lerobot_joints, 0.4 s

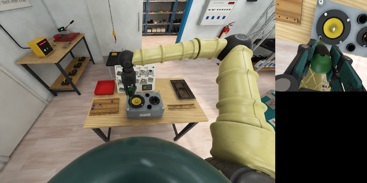R joints 106 32 82 124 -79 -83 95, 551 6 318, 0 -1 -100, -9 -100 1, 31. Torso joints 753. Base. Head -5 48. Camera 129 -8 780, 67 -6 -74, -9 -100 0
{"j1.pos": 105.7, "j2.pos": 32.3, "j3.pos": 81.8, "j4.pos": 123.6, "j5.pos": -78.5, "j6.pos": -83.5, "j7.pos": 94.8, "grip.pos": 28, "t1.pos": 753.2, "forward.pos": 0.0, "left.pos": 0.0, "turn_left.pos": 0.0, "pan.pos": -5.0, "tilt.pos": 48.0}

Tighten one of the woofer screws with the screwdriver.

{"j1.pos": 108.4, "j2.pos": 31.7, "j3.pos": 78.9, "j4.pos": 123.8, "j5.pos": -77.2, "j6.pos": -80.8, "j7.pos": 143.4, "grip.pos": 0, "t1.pos": 753.9, "forward.pos": 0.0, "left.pos": 0.0, "turn_left.pos": 0.0, "pan.pos": -4.9, "tilt.pos": 48.0}
